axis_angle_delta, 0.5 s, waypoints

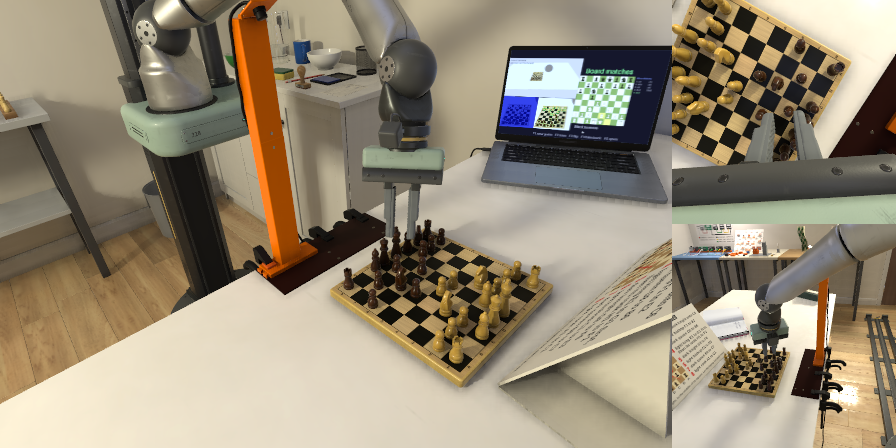R 687 45 830, 17 -24 -96, -83 -56 -1, 20. Camera 1032 -346 1169, -67 52 -53, 65 76 -7

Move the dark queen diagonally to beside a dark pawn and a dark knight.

position: -2.9 -0.6 -0.7; rotation: 0.24 0.26 -0.93 4.8
